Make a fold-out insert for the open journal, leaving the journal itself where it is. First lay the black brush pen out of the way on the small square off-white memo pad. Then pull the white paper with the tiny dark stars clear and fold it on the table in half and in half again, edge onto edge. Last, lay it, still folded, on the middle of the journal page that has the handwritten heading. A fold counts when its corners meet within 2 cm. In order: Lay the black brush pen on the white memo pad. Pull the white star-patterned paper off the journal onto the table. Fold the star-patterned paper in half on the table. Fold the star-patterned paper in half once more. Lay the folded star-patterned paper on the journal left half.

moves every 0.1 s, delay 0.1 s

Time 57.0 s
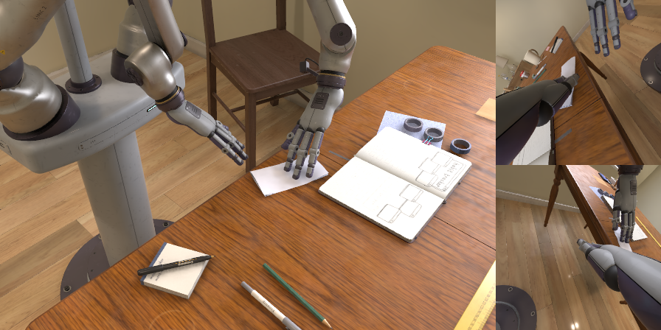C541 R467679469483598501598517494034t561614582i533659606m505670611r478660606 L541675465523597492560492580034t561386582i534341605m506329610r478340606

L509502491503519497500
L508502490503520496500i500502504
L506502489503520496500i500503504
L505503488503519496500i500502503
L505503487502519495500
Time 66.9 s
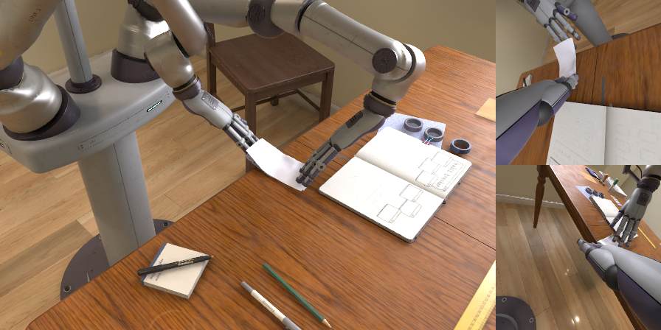C541 R476673470483598503597517482034t561614582i533659606m505670611r478660606 L557671441525594475597476508034t561386582i534341604m505329610r478340606

R504495494500499500500 L503504499502500497500i500503503m500504505
R507491488 Li500502502
R511489487500499500500 L502505498502500496500i500503502
R513488489 Lm500504505
R513486490 Li500502503
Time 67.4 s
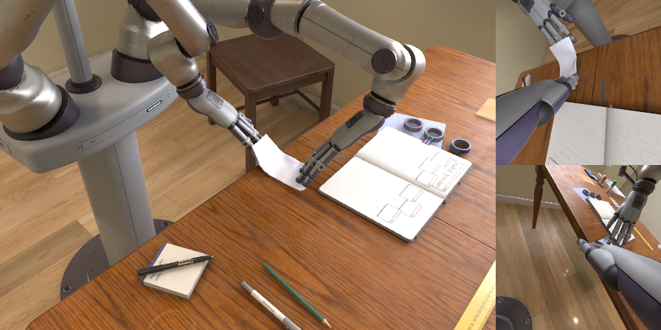C541 R481669465483598503597518483034t561614582i533659606m505670611r478660606 L557671441525594477597476508034t561386582i533342605m505329610r478340606

R512484492 L503505498i500502503
R512484492
R512485491 Lm500505505
R514487490
R515490490 Li500501501
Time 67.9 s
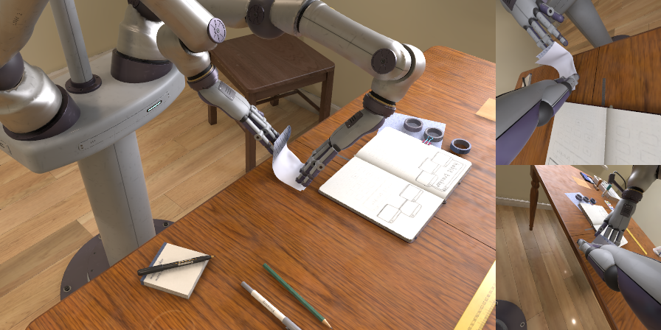C541 R487661461482598503597518483034t561614582i533659606m505670611r478660606 L557671441525594477597476508033t561386582i533342606m505330610r478340606

R517494489 Li500501502m500504506
R518498488
R516502489 Li500501502
R514504491 Li500501501m500504505
R508503495 Lm500507508
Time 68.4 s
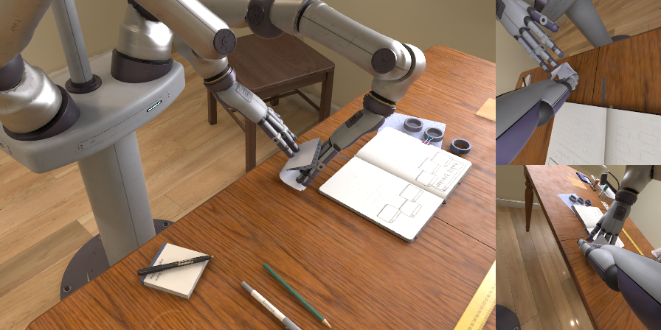C541 R496660455482598503597518483034t561614582i533659606m506670611r478660606 L557670442525594477597476508033t561386582i533342607m506330611r478340606

R503501498 Li500501500m500507507
Li500500499
Lm500505505
Lm500504504
Li500500499
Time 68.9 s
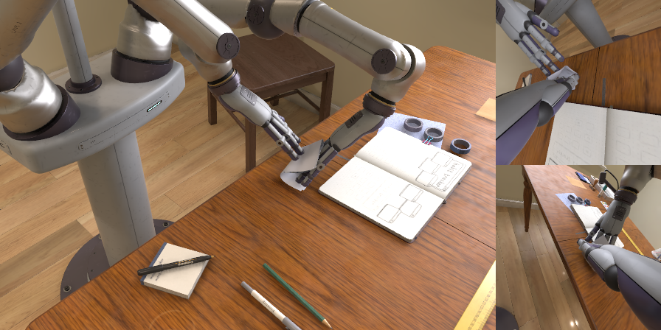C541 R497660454483598503597518483034t561614582i533659606m505670611r478660606 L557671441525594477597476508033t561386582i533341605m505330610r478340606

R499500500
R493498504 Lm500505506
R486496509 Li500501502
R482498513 Li500502503
R479502515 Li500501502m500506507
R478506515
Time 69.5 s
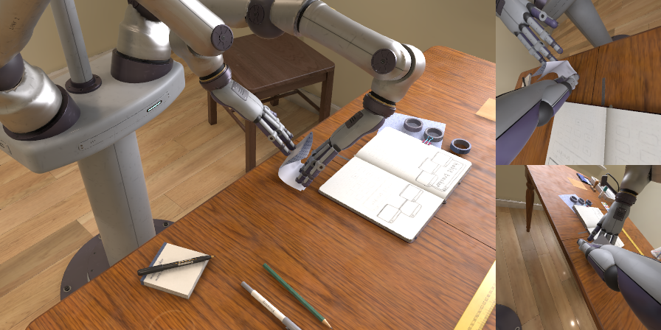C541 R491659458483598503597517483034t561614582i533659606m505670611r478660606 L557671441525594477597476508034t561386582i533341605m506329610r478340606

R480510513
R483513512
R485514510
R491509506
Lm500506507
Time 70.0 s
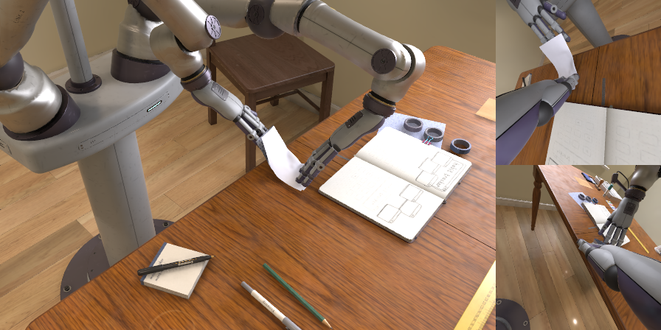C541 R481665465483598503597517483034t561614582i533659606m506670611r478660606 L557671441525594477597476508033t561386582i533341605m505330610r478340606

R499501500
hold
hold
R497504502 L504499497m500506507
R493509504 L503492498i500500501
R492511505 L501484499500501497500
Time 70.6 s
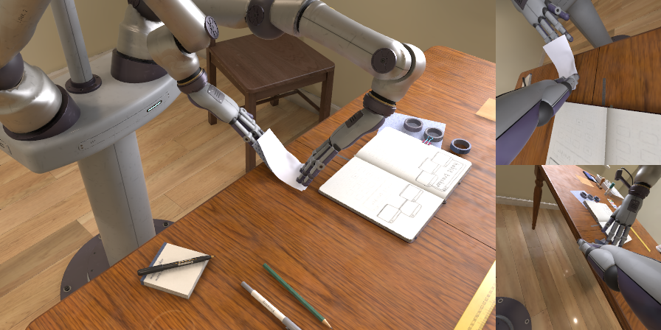C541 R480667465483598503597518483034t561614582i533659606m505670611r478660606 L557670441526594477597476508032t561386582i533342606m506332613r478340606

R493511505 L497481500500502498500i500499499m500501501
R494512504 L493487500501505500500m500496495
R496512503 L491494500501509502500i500499498m500495494
R498507502 L490501498500511503500
L490505497500511503500
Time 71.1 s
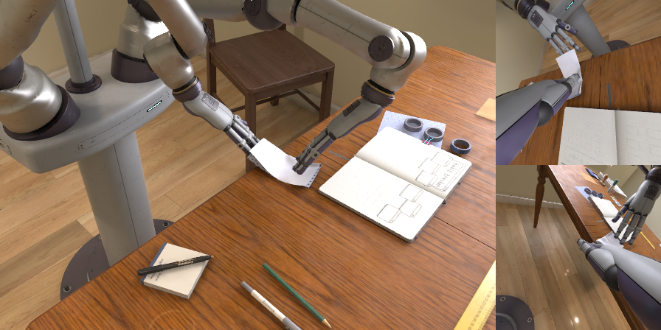C541 R477673468483598503597518483034t561614582i533659606m505670611r478660606 L554664441523594475597476498033t561386582i534341605m505331612r478340606

R500500500 L493510498500508502500
L497512500
L499512501
L499513500
L500512500
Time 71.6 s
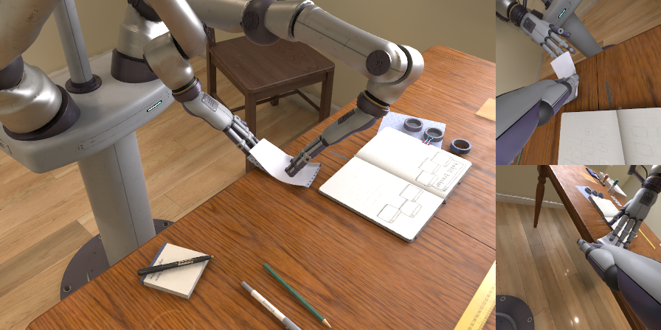C541 R477673468483598503597517483034t561614582i533659606m506670611r478660606 L551669441518595473597478489034t561386582i534340604m506330611r478340606

L500512500
L501507500
L501506500
Li500501501m500502503
hold
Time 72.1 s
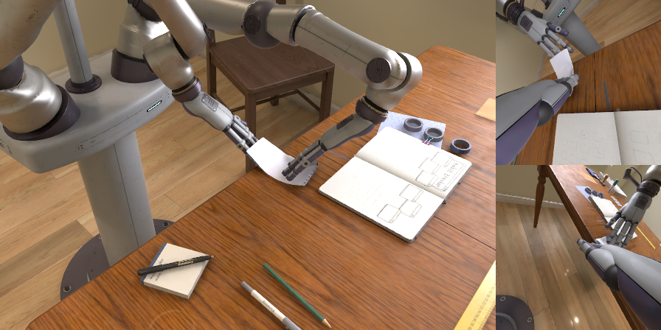C541 R477673468483598503597517483034t561614582i533659606m506670611r478660606 L550672441516595473598481489035t561386582i534339603m506328608r478340606

Li500503503m500503504
Li499504504m500504505
hold
Li499504504m500504506
L504503497500500497500i500503504m500505506
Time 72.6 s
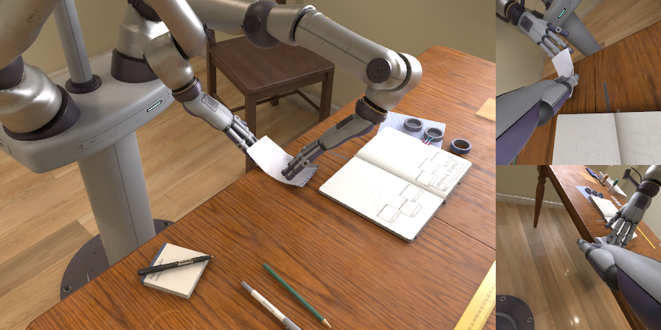C541 R477673468483598503597517483034t561614582i533659606m506670611r478660606 L550672441515595473598481489034t561386582i534341604m505328609r478340606

Li499504505
hold
Lm500505506
Li500503504m500505506
hold
R504499500500501500500
R510495501500503500500 Lm500505506
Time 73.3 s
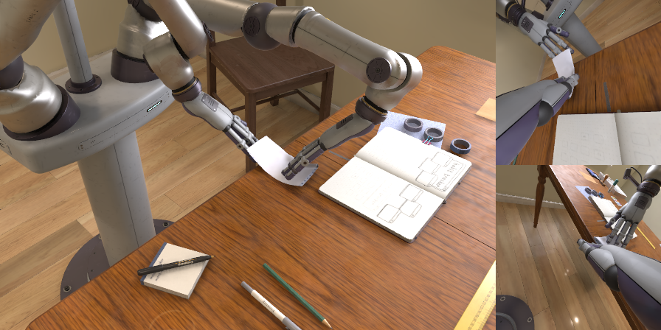C541 R477673468483598503597517483034t561614582i533659606m506670611r478660606 L550672441515595474598481489034t561386582i533342606m505329610r478340606

R514493501500504500500
R515492497 Lm500506506
R514491494500501500500
R512488493 Li500502503
R510487493
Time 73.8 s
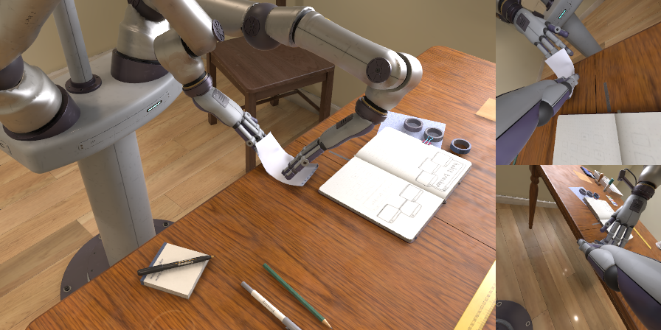C541 R483669467483598503596517479034t561614582i533659606m506670611r478660606 L550672441515595474598482489033t561386582i533342606m505330611r478340606

R510488492
R512490491 Li500502502
R513493490 Li500501500m500504505
R513497490
R514499490 Li500500499
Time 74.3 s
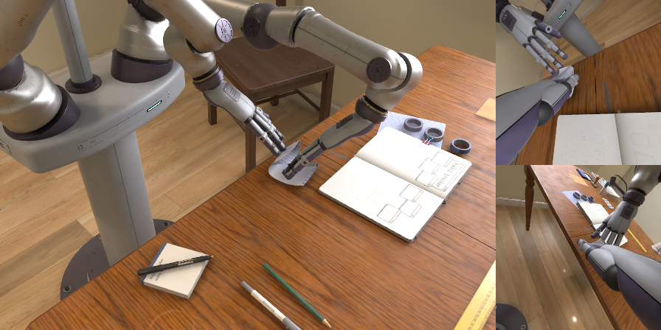C541 R489663462483598503596518479034t561614582i533659606m506670611r478660606 L550672441515595474598482489033t561386582i533342606m505331611r478340606

R511500492 Lm500504505
R505500496 Li500502501
hold
hold
L505500498500499496500i500501502
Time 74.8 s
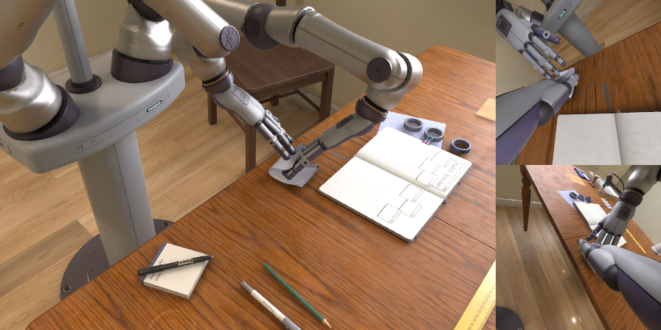C541 R494663459483598504596518479034t561614582i533659606m505670611r478660606 L550672441515595473598482489033t561386582i533342605m505330611r478340606

L505496498500498496500i500502503
L506494499500497496500i500501502
L507493500500495497500i500499499m500503503
R500501500 L510492502499491497500i500498498m500501501
R501502500 L512492503499488497500i500498498m500498497
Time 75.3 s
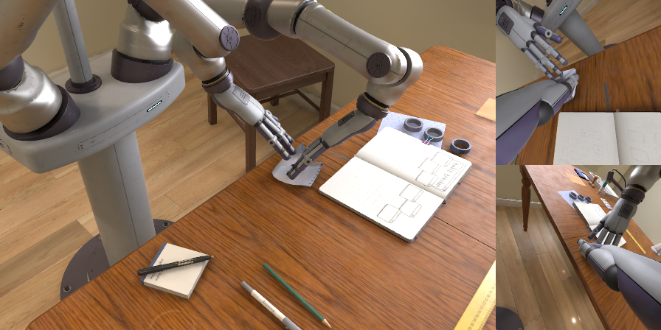C541 R494663459483598504596517479034t561614582i533659606m505670611r478660606 L552670441519595474597479494031t561386582i533343608m506334615r478340606

R501502499 L513492503499488497500m500496496
R500502499 L513493502499488498500m500497496
R500502500 L510496501499490498500m500498498
R501502500 L507500500500494499500
L504506500500497499500m500499498
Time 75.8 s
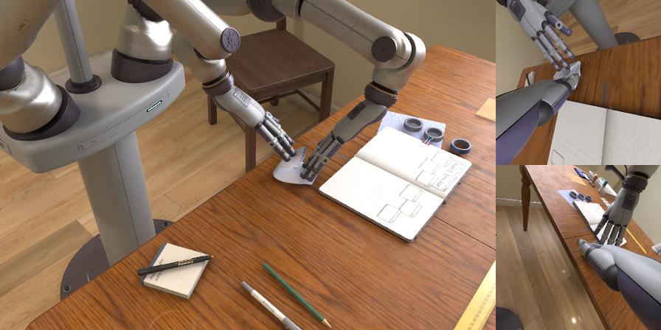C541 R494664459483598504596517479034t561614582i533659606m506670611r478660606 L559666443529593478595474516033t561386582i533341606m506330611r478340606

L502511500m500500499
L500511500m500501500
L500511500m500501501
L500507500
Li500501501
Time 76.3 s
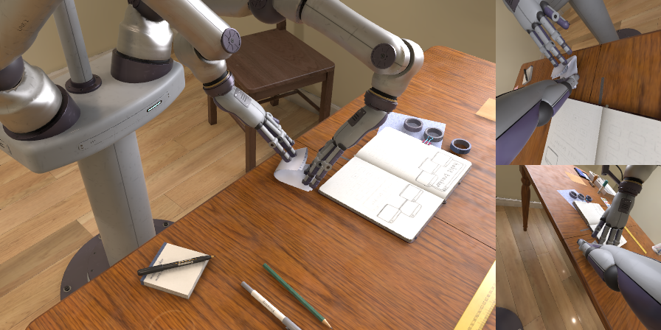C541 R494664459483598504596517479034t561614582i533659606m505670611r478660606 L560670443530593479595474518034t561386582i534340604m505329609r478340606

Li500501501
Li500502502m500502503
L501503500m500503503
L501499500501500498500m500503504
L502495500500499498500i500502502m500503504
